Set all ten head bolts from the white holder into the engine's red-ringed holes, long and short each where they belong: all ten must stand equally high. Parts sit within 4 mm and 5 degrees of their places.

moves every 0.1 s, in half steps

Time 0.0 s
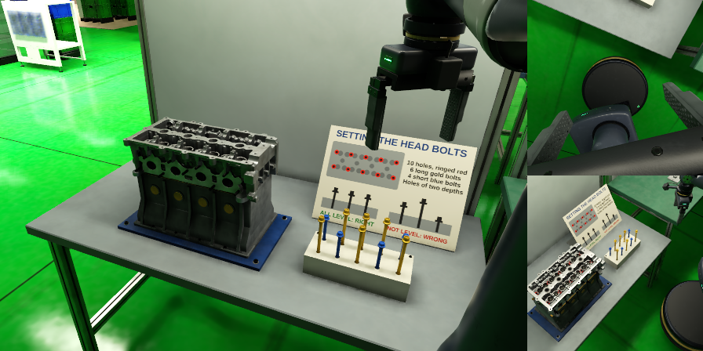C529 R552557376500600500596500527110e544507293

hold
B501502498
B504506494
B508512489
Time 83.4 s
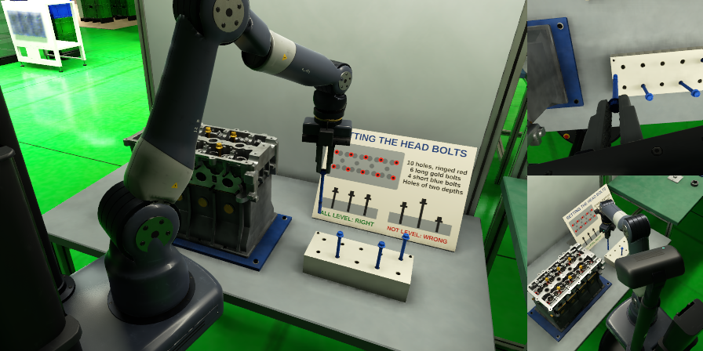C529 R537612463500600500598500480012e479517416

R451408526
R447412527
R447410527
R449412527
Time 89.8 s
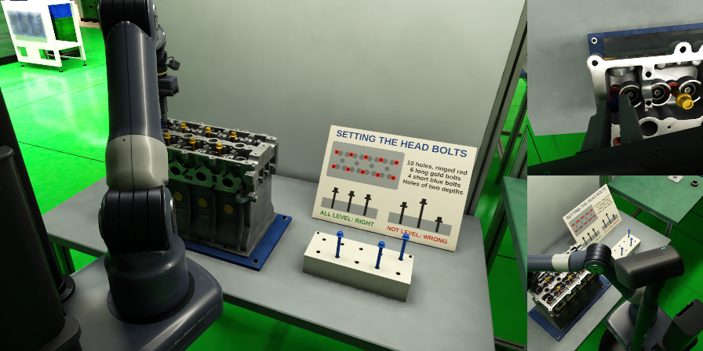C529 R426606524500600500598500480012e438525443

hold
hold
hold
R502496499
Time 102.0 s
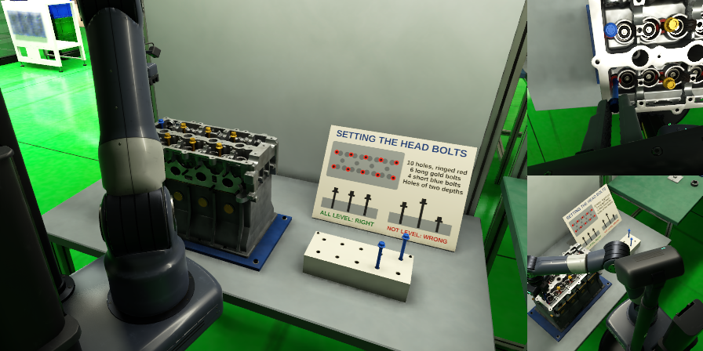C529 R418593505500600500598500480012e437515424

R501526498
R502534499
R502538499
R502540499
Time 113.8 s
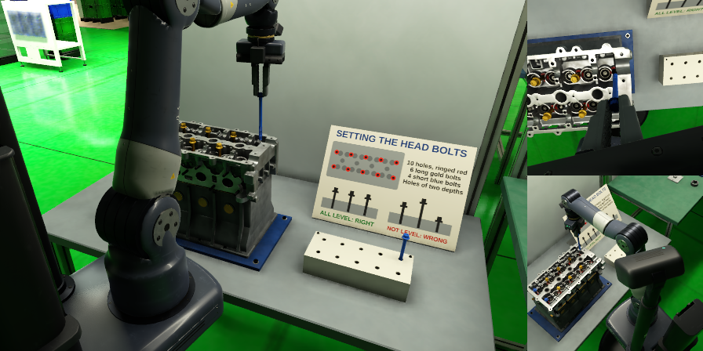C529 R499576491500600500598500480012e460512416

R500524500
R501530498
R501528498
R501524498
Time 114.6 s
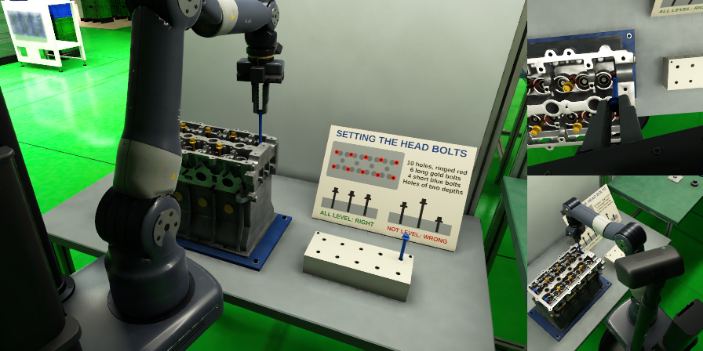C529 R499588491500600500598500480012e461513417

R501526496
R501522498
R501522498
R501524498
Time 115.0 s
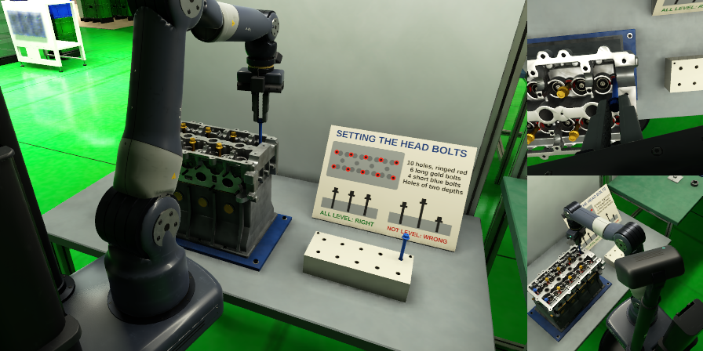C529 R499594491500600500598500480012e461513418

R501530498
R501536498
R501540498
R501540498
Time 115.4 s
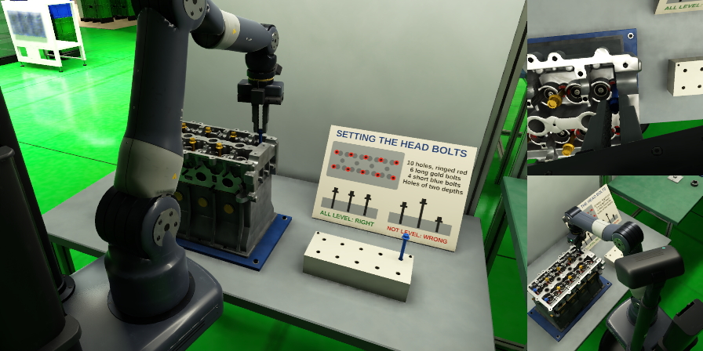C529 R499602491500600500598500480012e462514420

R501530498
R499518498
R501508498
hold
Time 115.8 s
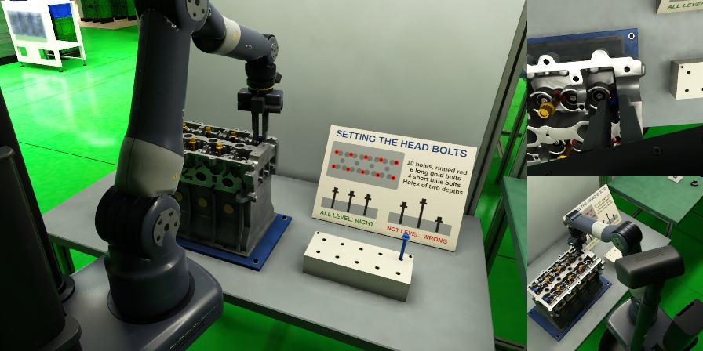C529 R499606491500600500598500480012e463515422

R501504498
hold
R501498498
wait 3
R501500498500500500515
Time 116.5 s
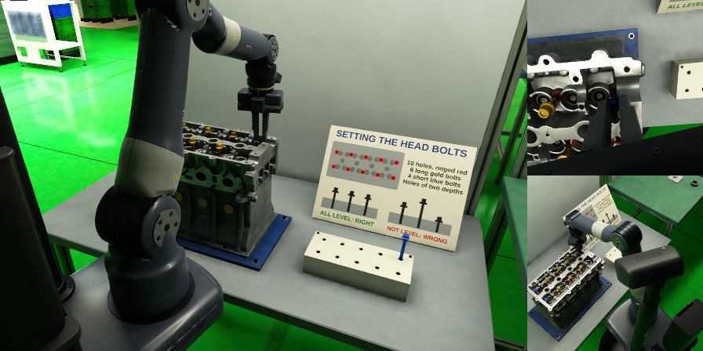C529 R499606491500600500598500480012e463515422

hold
hold
hold
hold
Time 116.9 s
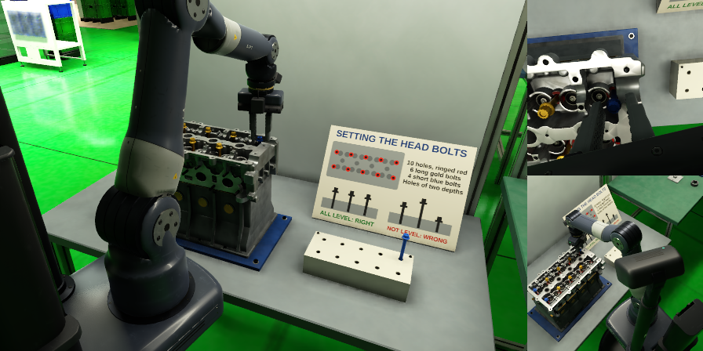C529 R499606491500600500598500480027e463515422

R501490498
R501480498
R511462491
R528448481
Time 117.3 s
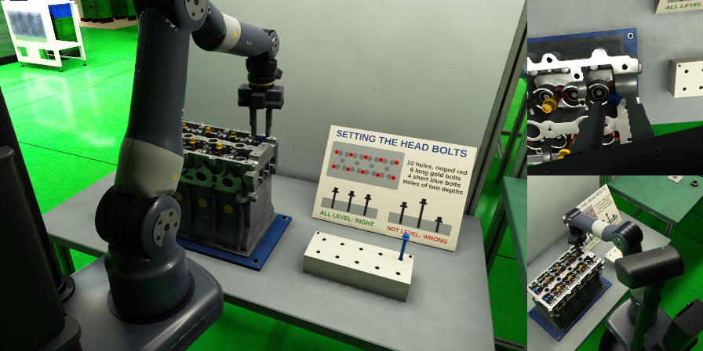C529 R500602490500600500598500480027e463514420

R557462466
R581490454
R593512449
R593522447
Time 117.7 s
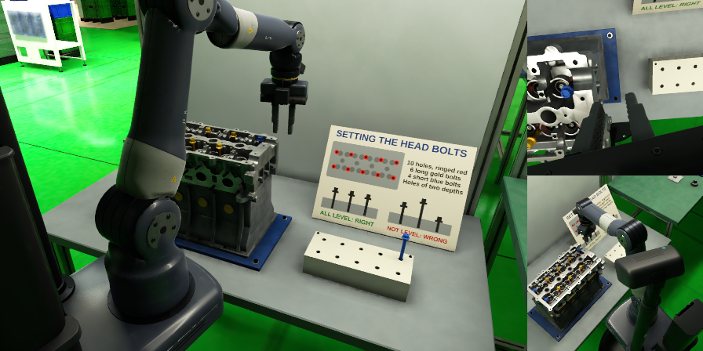C529 R516598481500600500598500480027e467514417

R591530448
R589538448
R588542450
R587544449
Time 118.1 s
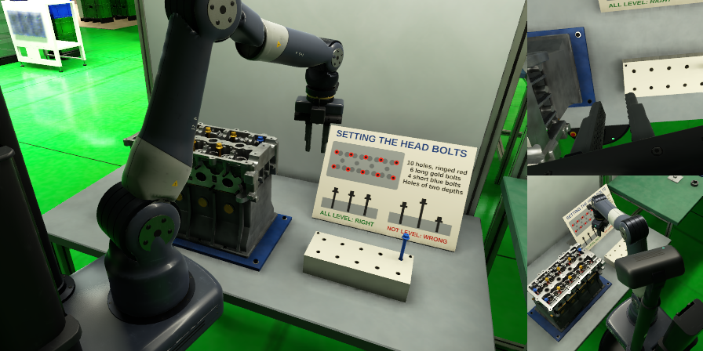C529 R536606470499600500598501480027e477517417

R584544451
R586542451
R587542449
R586542451
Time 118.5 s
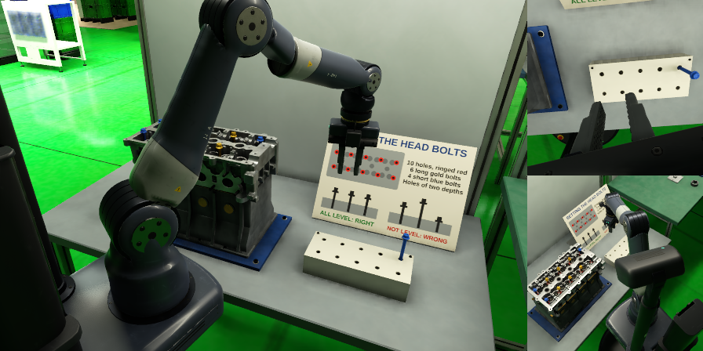C529 R555616459499600500598501480027e490523417

R587544449
R587544449
R586544451
R584544452
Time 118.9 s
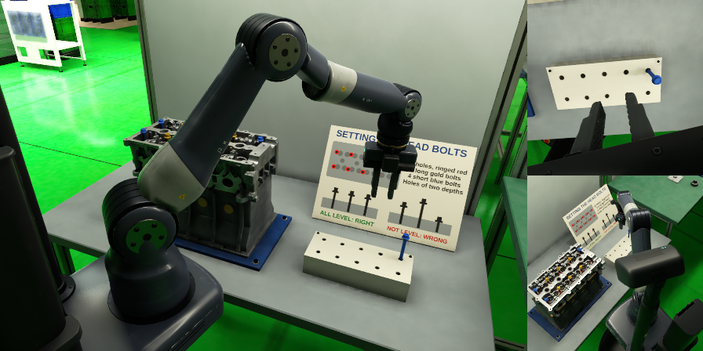C529 R575626447499600500598501480027e504533416

R574548458
R557552466
R537546477
R515532490
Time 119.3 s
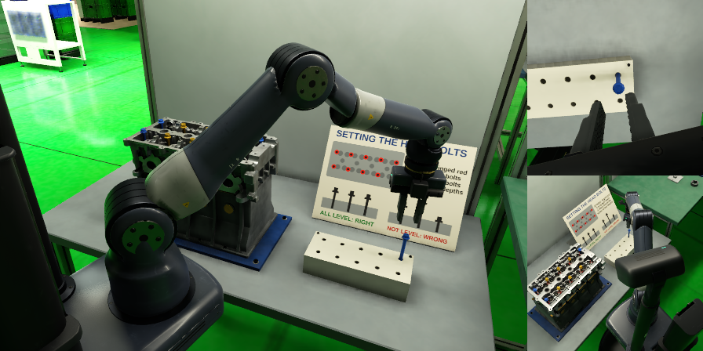C529 R588637440499600500598501480027e515544414

R503514497
hold
hold
hold
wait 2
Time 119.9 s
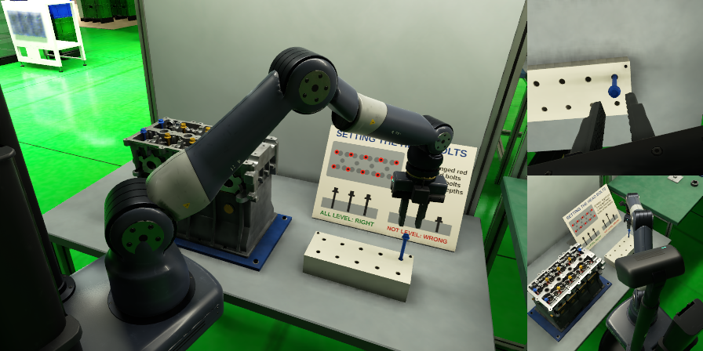C529 R588639439500600500598500480027e516545414

R496498501
hold
R498498501
hold
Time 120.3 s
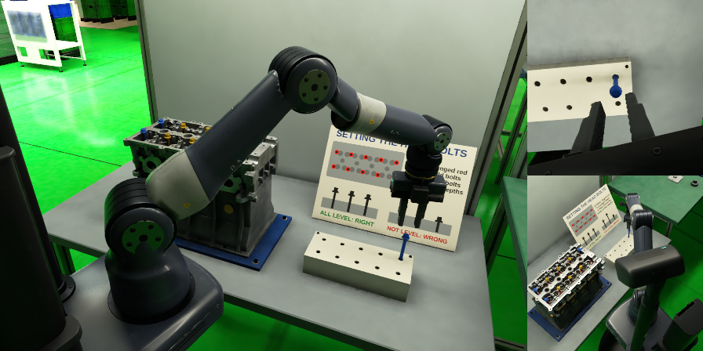C529 R588639440500600500598500480027e516544414

hold
R499506498
R501516498
R501528498
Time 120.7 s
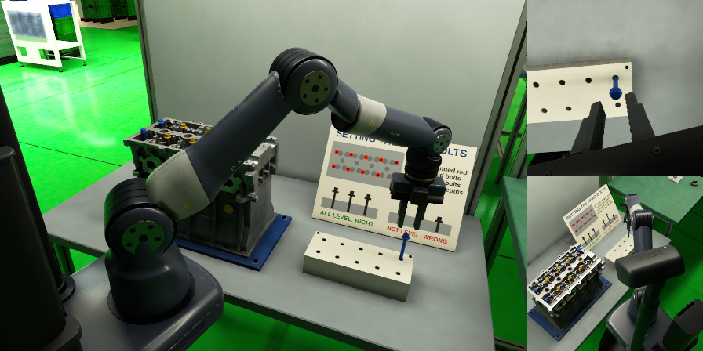C529 R588641440500600500598500480027e516545415

R500534500501500498494
R498528499
R498518499500500500500
R498508499
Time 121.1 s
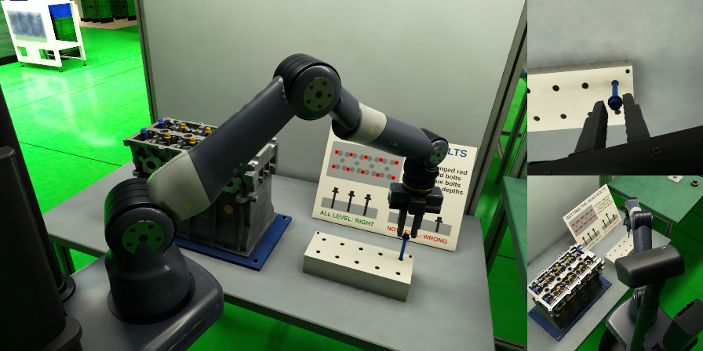C529 R588647440500600500598500480021e518548415

hold
R499498498500500500479
hold
hold
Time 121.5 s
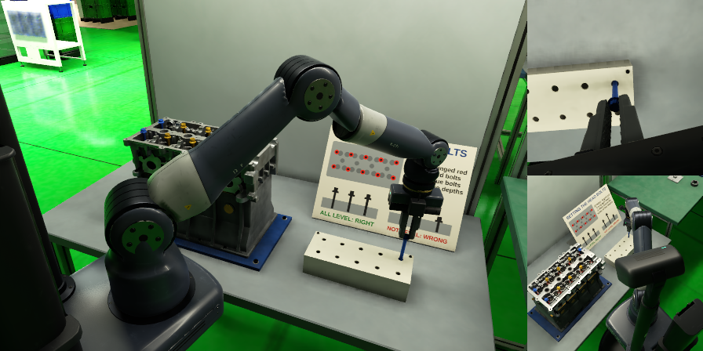C529 R588648440500600500598500480012e518548415

hold
R498496499
R498486499
R498470499
R498444499
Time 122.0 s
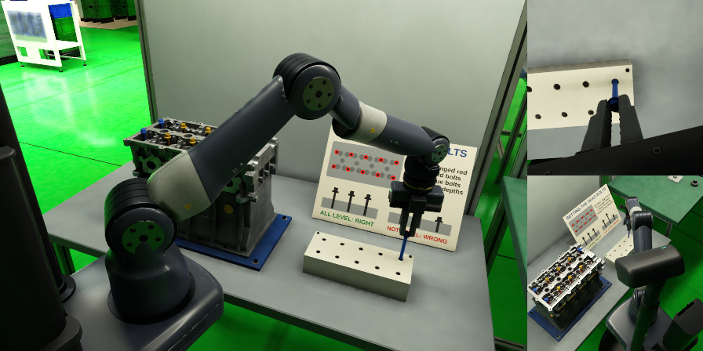C529 R588645440500600500598500480012e517547415

R496422499
R489404501
R478398506
R457404513
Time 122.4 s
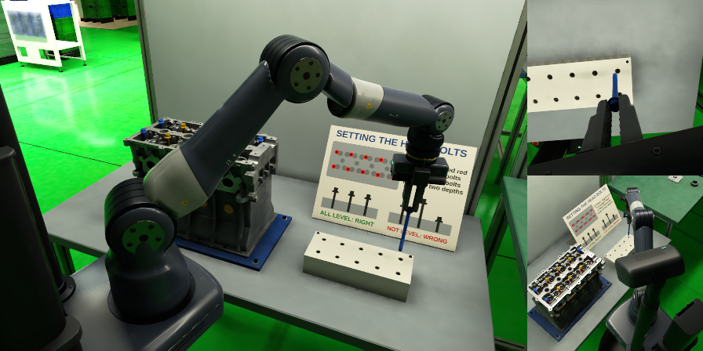C529 R586626440500600500598500480012e511538413

R436414520
R421426524
R415436524
R410440527
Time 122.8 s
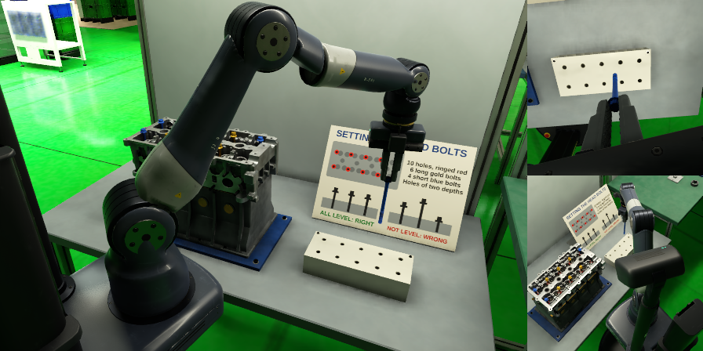C529 R570609446500600500598500480012e496526412

R407440528
R412442528
R410442527
R410442527
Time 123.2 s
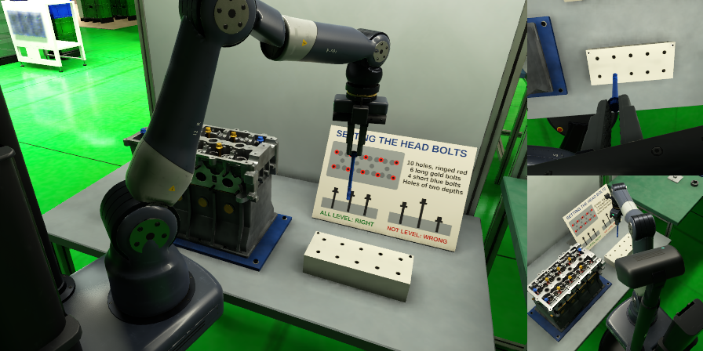C529 R550596452501600500598499480012e480516410

R410442527
R412442528
R410440527
R412442528
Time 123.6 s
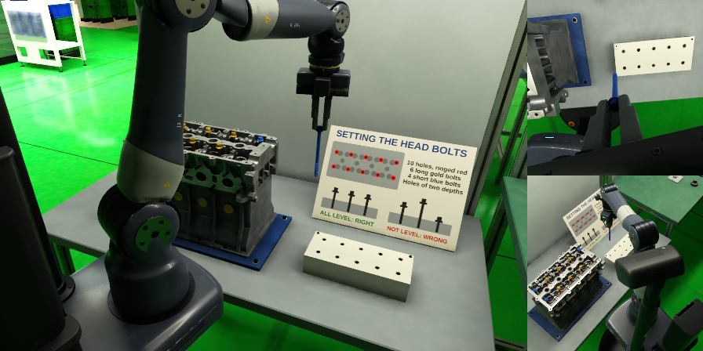C529 R531583459501600500598499480012e466511406

R411442529
R412446528
R410448527
R403458529
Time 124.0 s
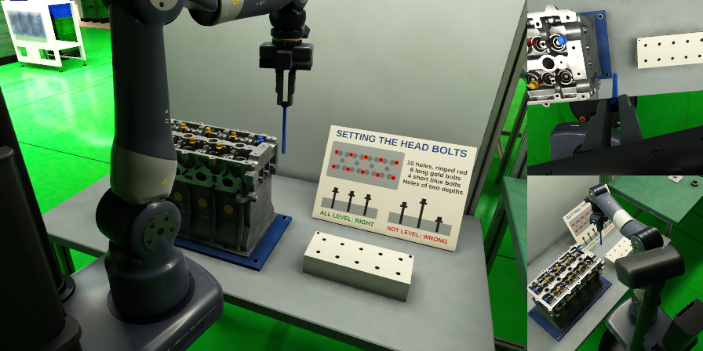C529 R510571465501600500598499480012e456509401

R405476530
R416504527
R434528521
R465534513
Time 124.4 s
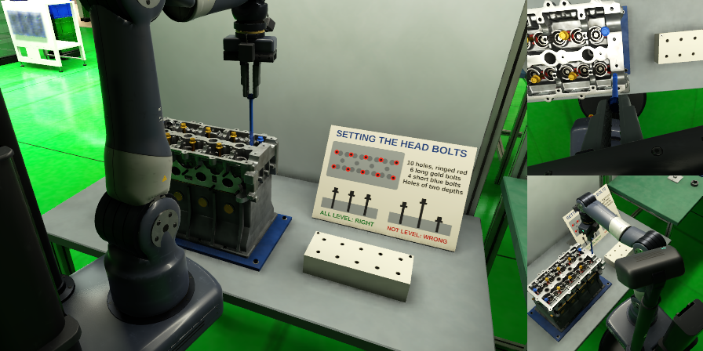C529 R492571471501600500598499480012e451508398

R488528505
R500516500
hold
hold
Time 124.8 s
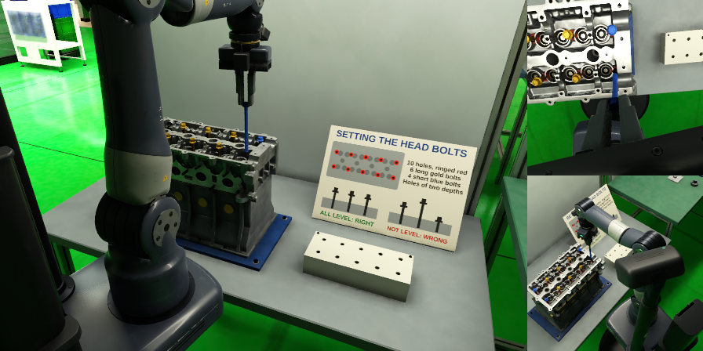C529 R491575472500600500598500480012e451508398

hold
hold
hold
R502500499
R503500497
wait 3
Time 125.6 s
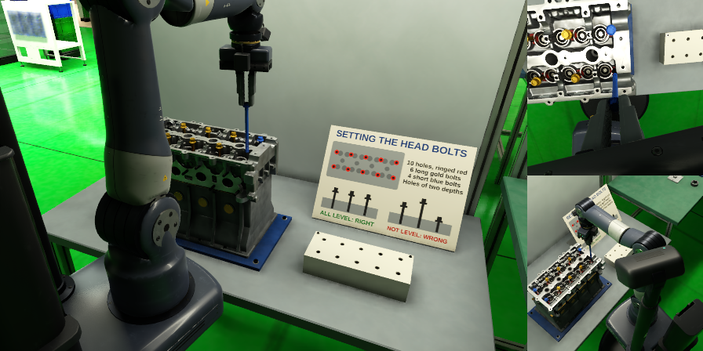C529 R491576472500600500598500480012e451508398

R500508500
R498518499
R498524499
R501526498
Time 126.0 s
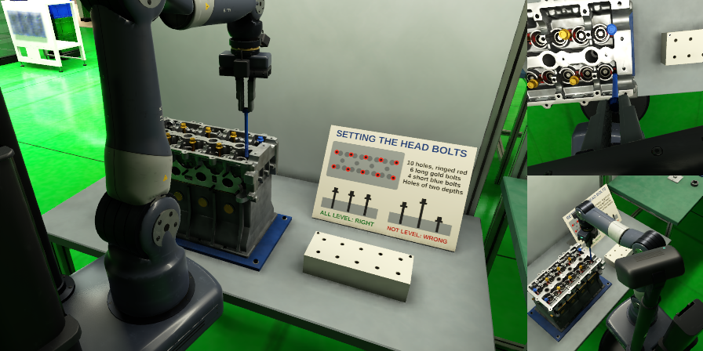C529 R491580472500600500598500480012e451508398

R501526498
R501524498
R501524498
R501526498
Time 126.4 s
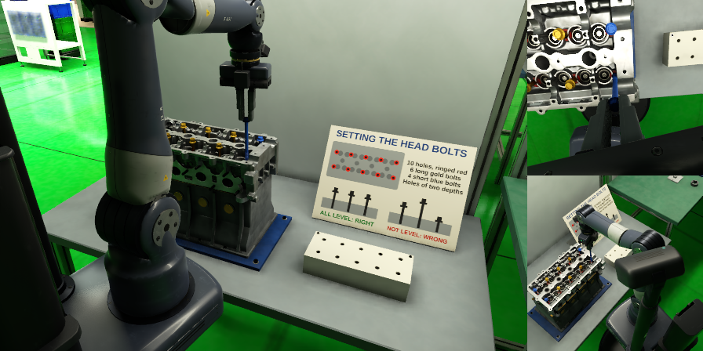C529 R491586472500600500598500480012e452508399

R501526498
R500524500
R500524500
R501524498
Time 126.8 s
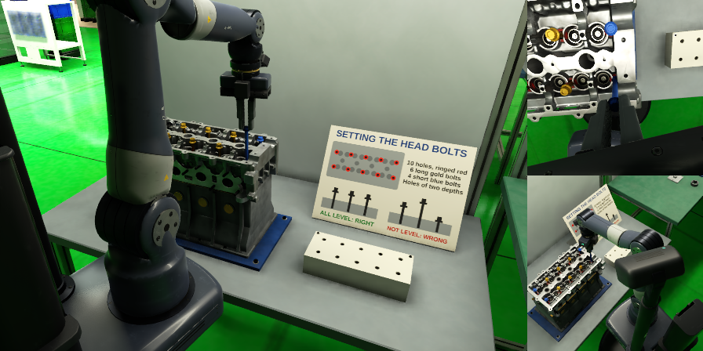C529 R491591472500600500598500480012e452508401

R501524498
R502524499
R501530498
R501536498
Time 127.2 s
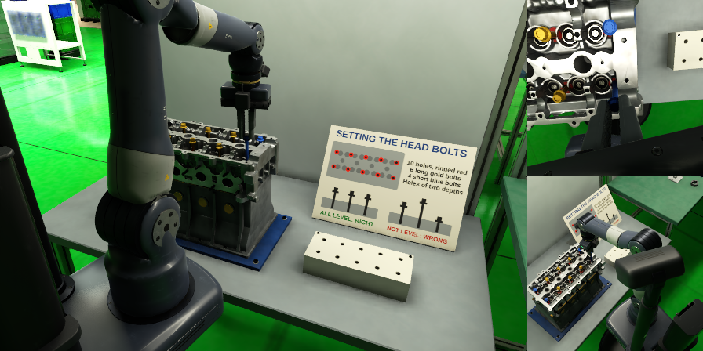C529 R491598472500600500598500480012e453509402

R500540500
R500540500
R500532500
R501520498
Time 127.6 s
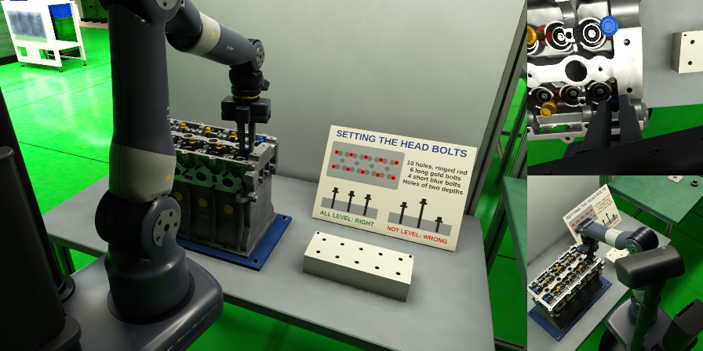C529 R491606472500600500598500480012e455509405

R501506498500500500500
R501506498
hold
hold
R500500500500500500500
hold
hold
R501500498
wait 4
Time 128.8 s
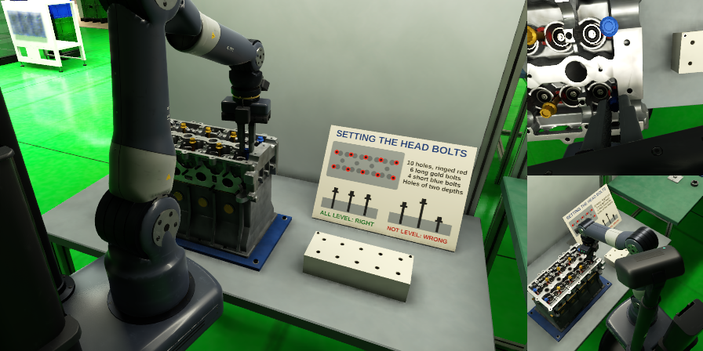C529 R491606472500600500598500480012e455509406

R500500500500500500515
hold
hold
R501498498
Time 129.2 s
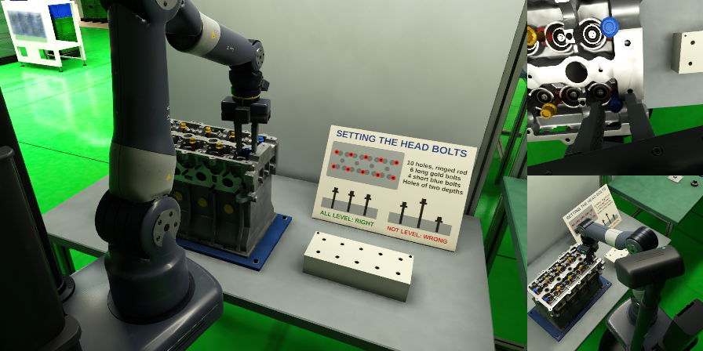C529 R491606472500600500598500480027e455509406

R501496498
R501490498
R501476496
R502450492
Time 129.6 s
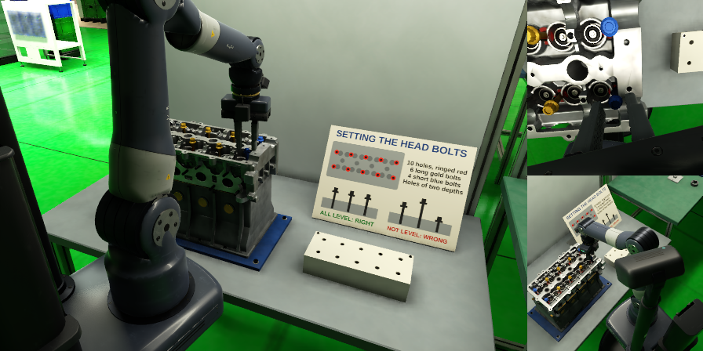C529 R491603472500600500598500480027e454509404

R509430484500500500540
R521426462500500500540
R533434439500500500540
R545450419500500500540
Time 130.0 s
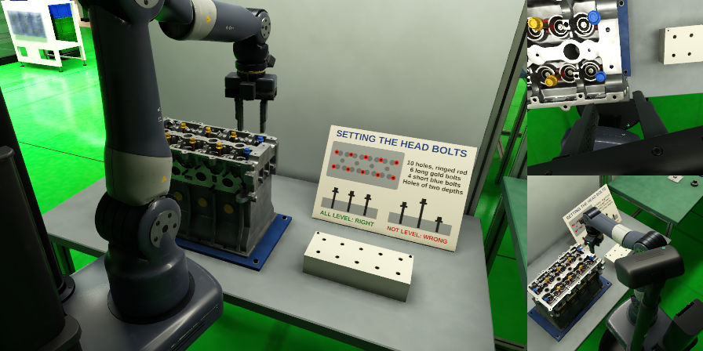C529 R495588464500600500598500480048e450508395

R549468412498500499540
R550474408498500499540
R550474408498500499540
R545478419500500500535
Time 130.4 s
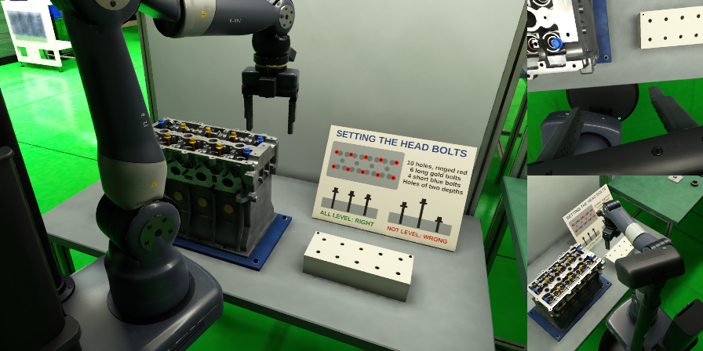C529 R505581445500600500598500480084e445507388

R540482430
R528490452
R516494471
R508496488
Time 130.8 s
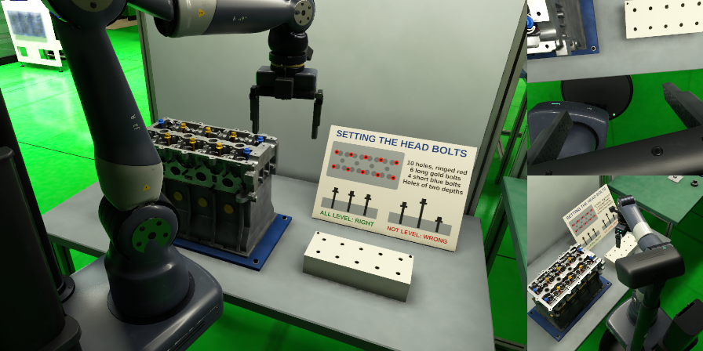C529 R511578433500600501598500480110e442508386

hold
hold
hold
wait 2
R500502500
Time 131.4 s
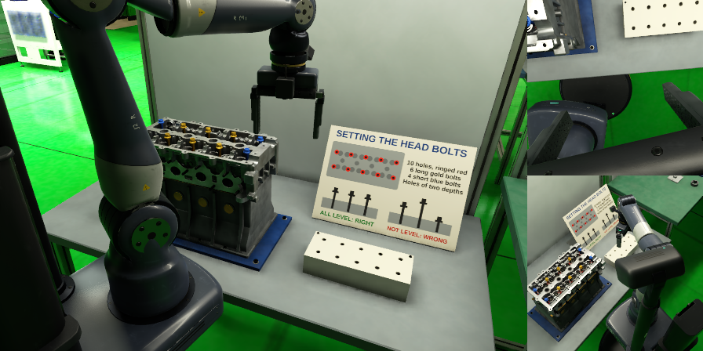C529 R512578433500600500598500480110e442508386

hold
hold
hold
hold
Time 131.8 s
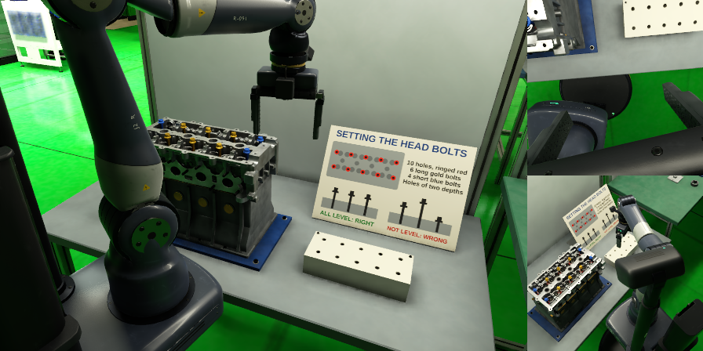C529 R512578433500600500598500480110e442508386

hold
hold
hold
hold
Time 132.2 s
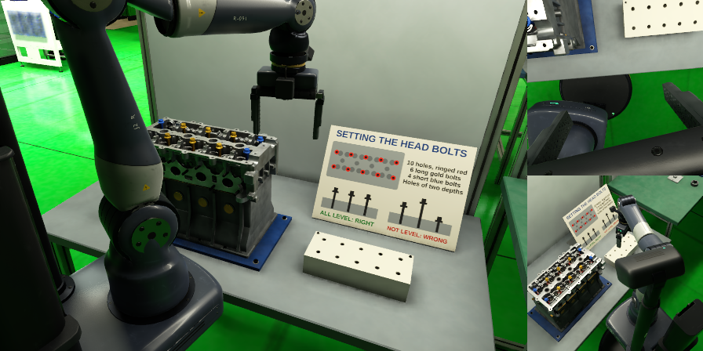C529 R512578433500600500598500480110e442508386

done
